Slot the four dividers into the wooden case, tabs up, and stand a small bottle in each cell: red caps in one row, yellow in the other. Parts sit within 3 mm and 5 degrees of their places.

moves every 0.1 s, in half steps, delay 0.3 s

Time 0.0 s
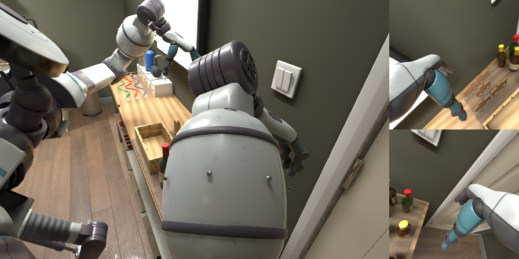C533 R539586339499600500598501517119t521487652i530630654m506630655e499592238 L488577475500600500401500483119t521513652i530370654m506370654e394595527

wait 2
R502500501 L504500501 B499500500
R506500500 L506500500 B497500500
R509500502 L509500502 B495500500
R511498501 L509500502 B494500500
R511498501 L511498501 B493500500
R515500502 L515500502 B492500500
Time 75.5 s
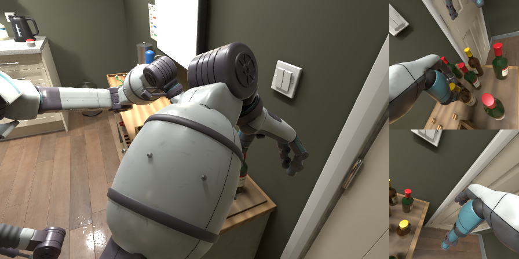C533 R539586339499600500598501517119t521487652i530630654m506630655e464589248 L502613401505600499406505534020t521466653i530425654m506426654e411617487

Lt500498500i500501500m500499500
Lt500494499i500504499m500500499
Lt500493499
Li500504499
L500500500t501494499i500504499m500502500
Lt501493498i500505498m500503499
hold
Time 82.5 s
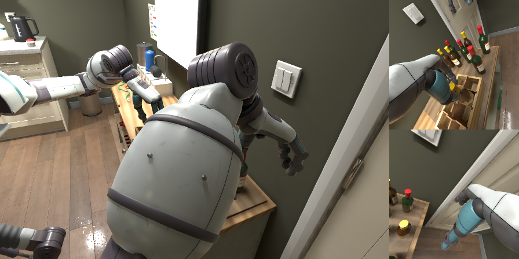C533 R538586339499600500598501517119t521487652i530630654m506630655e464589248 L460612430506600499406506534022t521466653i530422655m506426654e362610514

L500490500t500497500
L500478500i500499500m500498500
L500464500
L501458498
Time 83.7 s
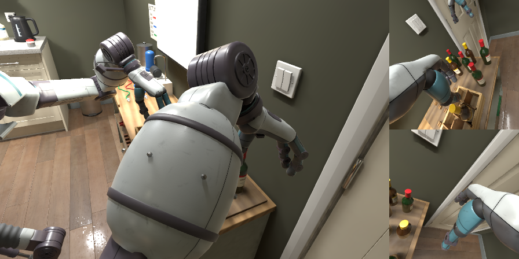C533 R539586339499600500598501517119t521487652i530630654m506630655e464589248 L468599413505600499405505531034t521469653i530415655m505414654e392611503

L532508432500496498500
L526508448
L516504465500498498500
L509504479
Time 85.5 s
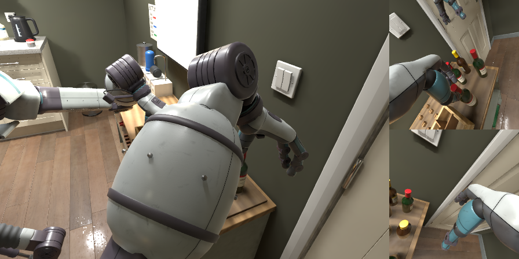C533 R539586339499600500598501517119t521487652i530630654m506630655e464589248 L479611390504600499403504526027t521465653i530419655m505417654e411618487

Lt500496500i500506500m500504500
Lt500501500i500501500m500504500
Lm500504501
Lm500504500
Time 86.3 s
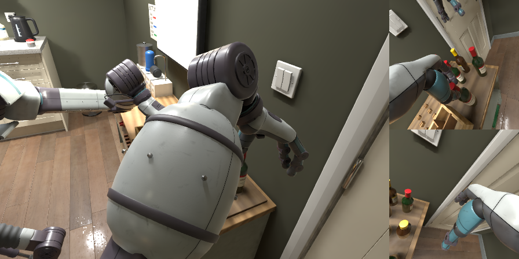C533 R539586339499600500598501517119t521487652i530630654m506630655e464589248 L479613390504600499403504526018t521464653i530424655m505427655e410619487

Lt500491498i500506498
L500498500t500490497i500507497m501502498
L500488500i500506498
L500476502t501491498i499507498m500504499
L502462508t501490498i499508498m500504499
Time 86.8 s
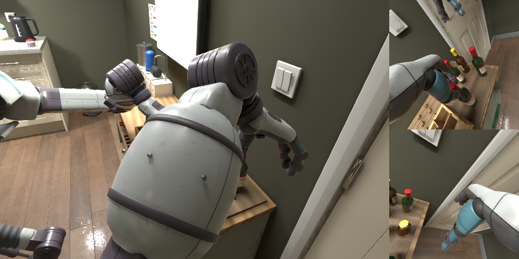C533 R539586339499600500598501517119t521487652i530630654m506630655e464589248 L479614390504600499403504526015t521462653i530425655m505428654e410619487

L502448518t501488497i499509497m500505498
L507430535t501487496i500510497e503458514
L508418549e497450521
L507416562e490452525
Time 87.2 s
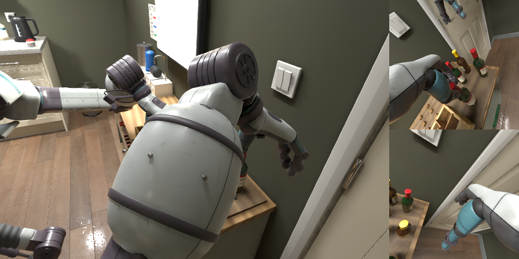C533 R539586339499600500598501517119t521487652i530630654m506630655e464589248 L479608391504600499403504526015t521462653i530425655m506428654e412615487

L501422570e482458527
L494432582e468464535
L487442590e453472543
L480460594e441482546
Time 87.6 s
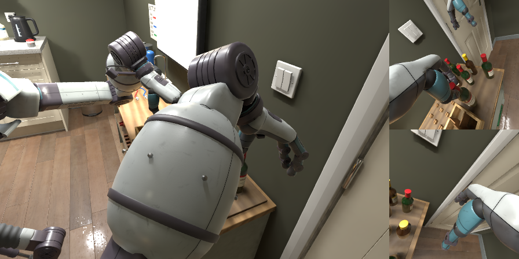C533 R539586339499600500598501517119t521487652i530630654m506630655e464589248 L481592402504600499403505526014t521461653i530425655m506429654e410605493

L475476591e433490546
L475492581
L479500565
L484508545
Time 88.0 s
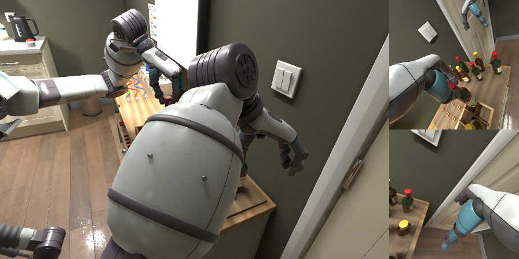C533 R539586339499600500598501517119t521487652i530630654m506630655e464589248 L478582421505600499403505526014t521461653i530425655m506429654e397601502

L489508530
L492504516
L494502510
hold
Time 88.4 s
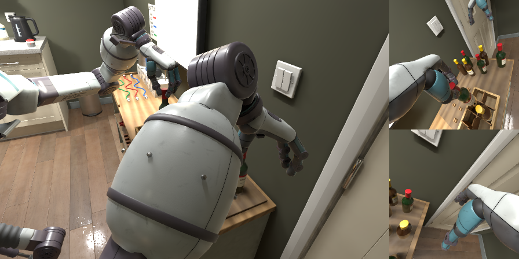C533 R538586339499600500598501517119t521487652i530630654m506630655e464589248 L474582434504600499403505526014t521461653i530425655m506429654e387602507

hold
hold
hold
hold
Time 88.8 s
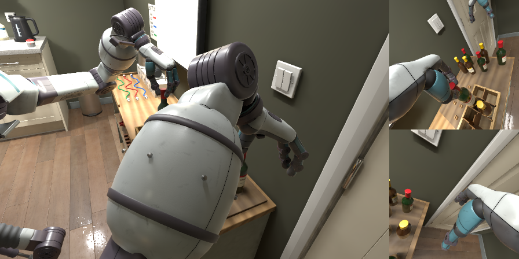C533 R539586339499600500598501517119t521487652i530630654m506630655e464589248 L473583436504600499403505526014t521461653i530425655m506429654e385602508

hold
hold
L500506502
L503514503
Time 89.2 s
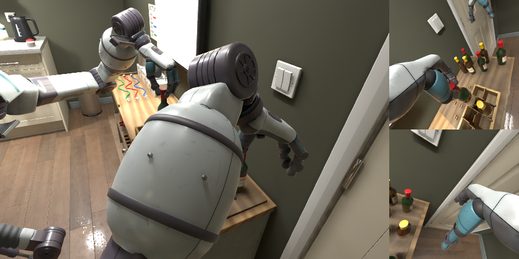C533 R539586339499600500598501517119t521487652i530630654m506630655e464589248 L473583436504600499403504526014t521461653i530425655m506429654e385602508

L503522503
L500526502
L500534500
L500538498
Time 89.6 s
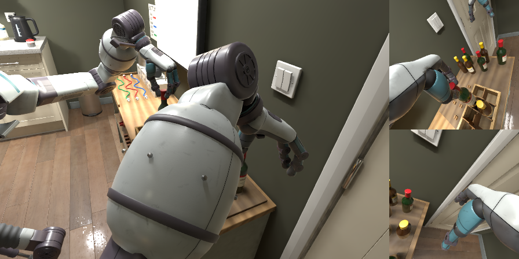C533 R539586339499600500598501517119t521487652i530630654m506630655e464589248 L473585436504600499403504526014t521461653i530425655m506429654e384603508

L500538498
L500540498500502498500
L498546500
L498552500500500500500
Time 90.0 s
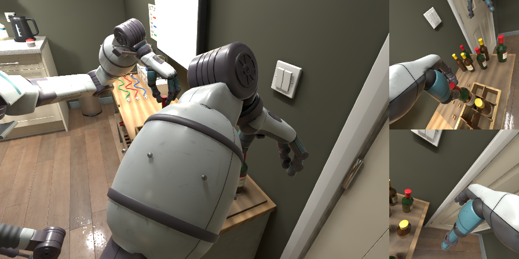C533 R539586339499600500598501517119t521487652i530630654m506630655e464589248 L473593436504600499403504526014t521461653i530425655m506429654e380607509

L500548500t502487497
L500540500
L500528500
L500516500
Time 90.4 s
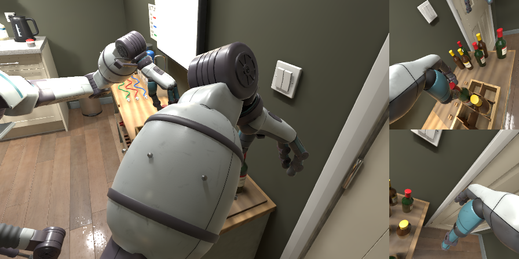C533 R539586339499600500598501517119t521487652i530630654m506630655e464589248 L473602436505600499404505526014t521461653i530425655m506429654e375610510

L500506500
hold
hold
hold
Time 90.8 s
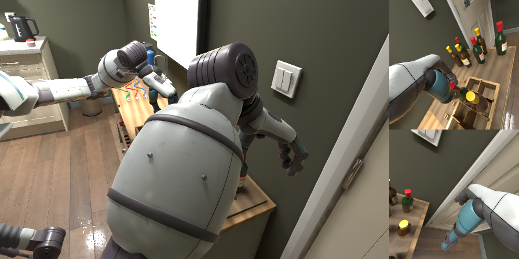C533 R539586339499600500598501517119t521487652i530630654m506630655e464589248 L473609436504600499404505526014t522461653i530425655m506429654e372612511

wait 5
L498500500
L498504500
L498506500
L498508499t501490497i499507498m500503499
L500508498t500497499i500502499m500501499
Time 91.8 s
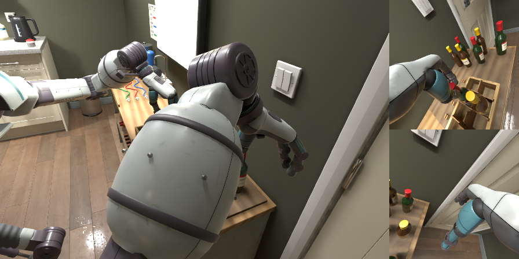C533 R539586339499600500598501517119t521487652i530630654m506630655e464589248 L473610436505600499404505526014t522461653i530425655m506429654e372612511

L500506500t500501500i500499500m500499500
hold
Lt500501500i500499500m500499500
Lt500501500m500499500
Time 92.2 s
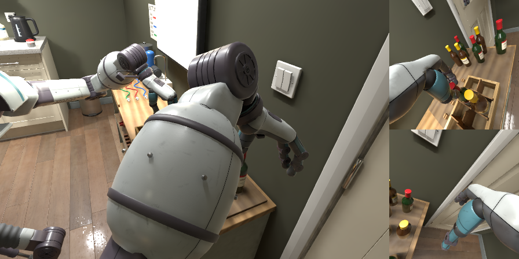C533 R539586339499600500598501517119t521487652i530630654m506630655e464589248 L473612436505600499404505526014t522461653i530425655m505429654e370613511

Lt500503500i500497500m500497500
Lt500506500i500493500m500490500
Lt500506500i500492500m500488500
Lt500503500i499495500m500492500
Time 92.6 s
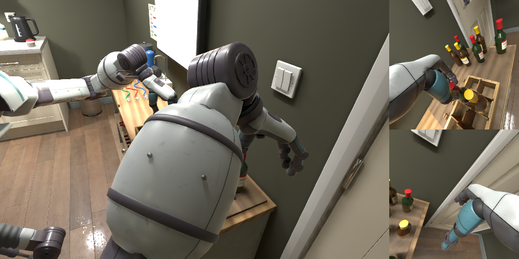C533 R539586339499600500598501517119t521487652i530630654m506630655e464589248 L473612436505600499404505526018t522463653i531423655m505427654e370613511

L500498500i499499500
L500490500
L500480498
L500468498
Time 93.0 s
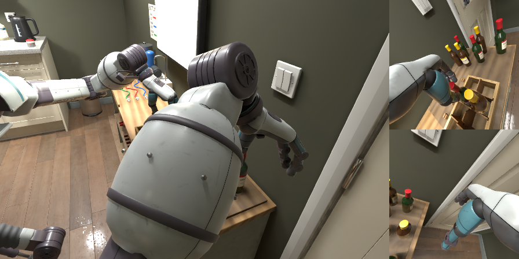C533 R538586339499600500598501517119t521487652i530630654m506630655e464589248 L473612436505600499404505526033t521469653i530415655m505415654e370613511

L502460500t500501500i500499500m501499500
L511460493
L525466483500498500500
L546470468
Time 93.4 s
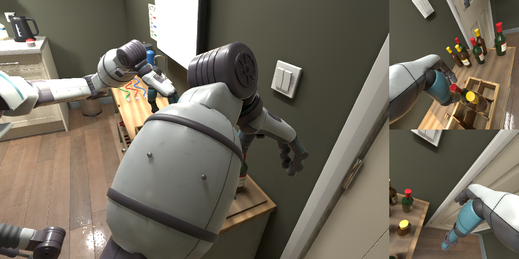C533 R538586339499600500598501517119t521487652i530630654m506630655e464589248 L473607436505600499404505526033t521469653i530416655m505415654e372612510

L565472457500496500500
L578480448e597494453
L582490442502496500500
L584500440500496498500
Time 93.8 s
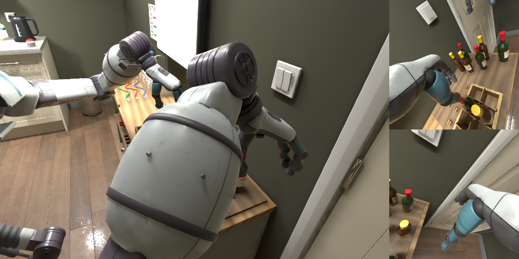C533 R538586339499600500598501517119t521487652i530630654m506630655e464589248 L480600431505600499403505525034t521469653i530415655m506415654e383611507

L583506438500496498500
L584512440500496498500
L584512440501494498500
L579512445
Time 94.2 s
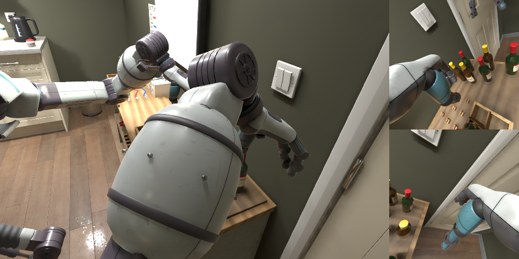C533 R539586339499600500598501517119t521487652i530630654m506630655e464589248 L497598419504600499403504522034t521469653i530415655m506415654e404610496

L570508450500496498500
L556508461
L544506470
L530504480501498496500
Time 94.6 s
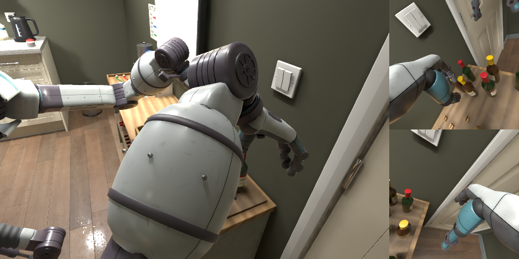C533 R539586339499600500598501517119t521487652i530630654m506630655e464589248 L514600407504600499402504519034t521469653i530415655m506415654e419610482

L517502487
L507502494
hold
L500502502
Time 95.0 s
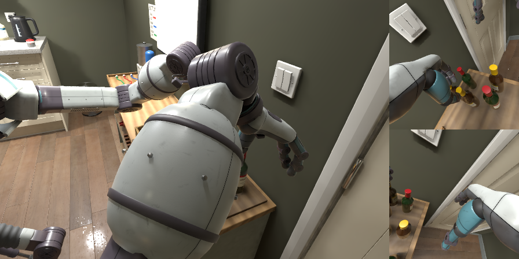C533 R539586339499600500598501517119t521487652i530630654m506630655e464589248 L523601401505600499402505518034t521469653i530415655m506415654e427609474

hold
hold
hold
L500508500
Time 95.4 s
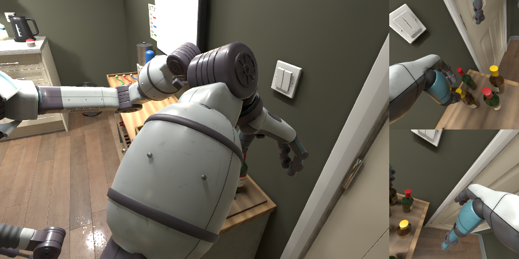C533 R538586339499600500598501517119t521487652i530630654m506630655e464589248 L523602401505600499402505518034t521469653i530415655m506415654e427610474

L500518502e493504506
L499532504499500502500e488512509
L499540504t500498500i500503500m500501500
L500540502t500495500i500506500m500504500
L500534500t500495500i500506500
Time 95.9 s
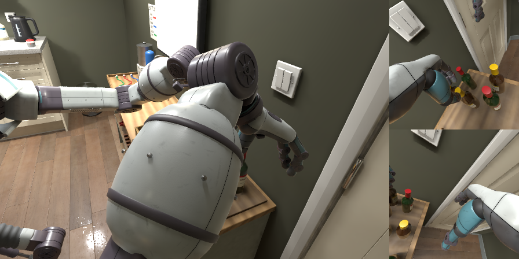C533 R538586339499600500598501517119t521487652i530630654m506630655e464589248 L523605401505600499402505518034t521469653i530415655m506415654e425611475

L500522498t500495500i500506500m500504500
L500514498t500496500i500506500m500504500
Lt500496500i500506500m500504500
Lt500496500i500502499m500504500
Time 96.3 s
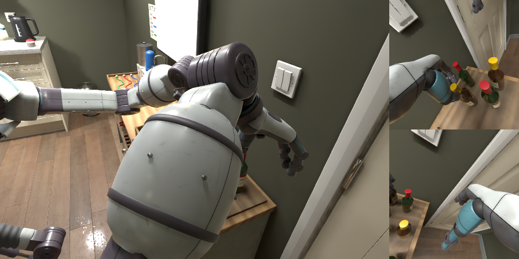C533 R539586339499600500598501517119t521487652i530630654m506630655e464589248 L523612401504600499402504518024t521464653i530421655m506419654e423615476

Lt500501500m500504500
Li500500499m500504500
Lm500504500
Lm500504500
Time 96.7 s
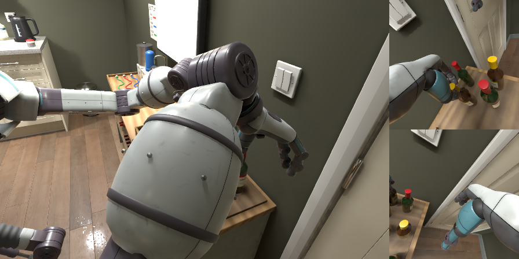C533 R538586339499600500598501517119t521487652i530630654m506630655e464589248 L523613401504600499402504518019t521462654i530424655m506423654e423615476

Lt500498500m499500500
Lt500493498i500503499m500500499
Lt501491498i500504499m500501499
Lt501491498i500505499
Li500506498m500503499
L500490500t500491498
L498480500i500506498m500504499
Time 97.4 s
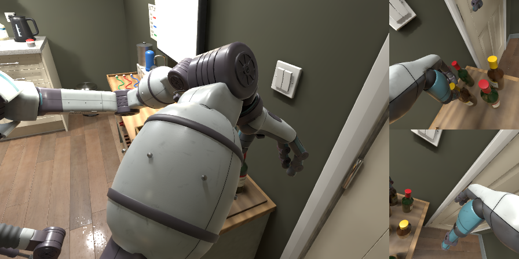C533 R539586339499600500598501517119t521487652i530630654m506630655e464589248 L523613401504600499402504518016t522461653i530424654m506426654e423616476

L492472502t500490498
L480468503t501489497i499507498m500504498
L459456508t501488497i499508498
L439448513
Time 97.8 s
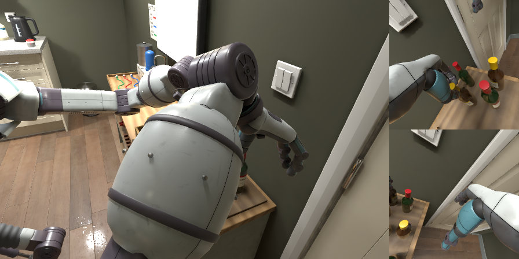C533 R539586339499600500598501517119t521487652i530630654m506630655e464589248 L523610401504600499402504518015t521461653i530425654m506426654e424614476

L426444518
L416444519e472474538
L412446520
L408448521
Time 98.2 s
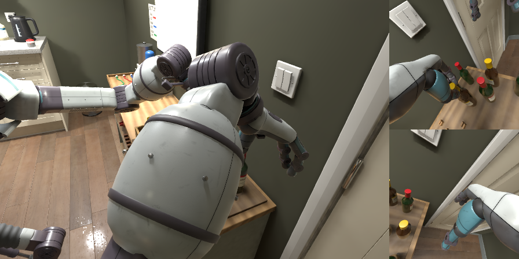C533 R539586339499600500598501517119t521487652i530630654m506630655e464589248 L511601404505600499402505518015t521461653i530425654m505427654e420611481

L406456521e465474540
L407462523e450452556
L407468523503500503500e446452557
L411472524e448464548
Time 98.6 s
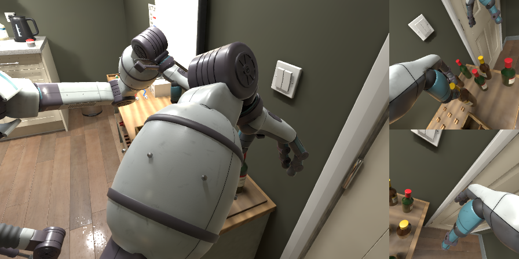C533 R539586339499600500598501517119t521487652i530630654m506630655e464589248 L495591408505600499402505518015t521461653i530425654m505427654e415608487

L425478521e447460544
L438484517e450462539
L456488515e462474528
L470490512
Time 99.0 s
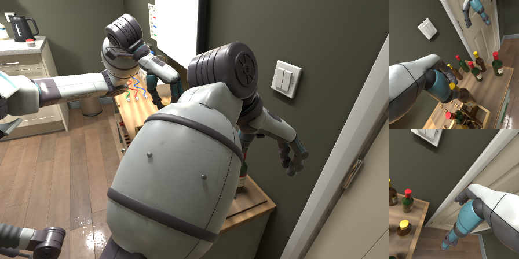C533 R538586339499600500598501517119t521487652i530630654m506630655e464589248 L476585412505600500402505518015t521461653i530425654m505427654e404600498

L481494507
L488496503
hold
hold
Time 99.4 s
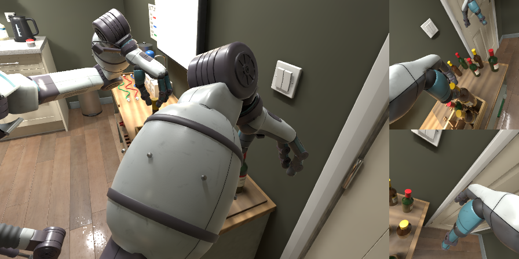C533 R538586339499600500598501517119t521487652i530630654m506630655e464589248 L467583415504600500402504518015t521461653i530425654m505427654e395594504

hold
hold
hold
hold
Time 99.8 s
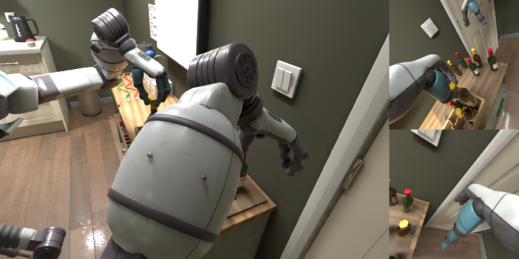C533 R539586339499600500598501517119t521487652i530630654m506630655e464589248 L466583415504600500402504518015t521461653i530425654m505427654e395594505

hold
L499504502496500499500
L499512502494500500500t500488496
L499520502
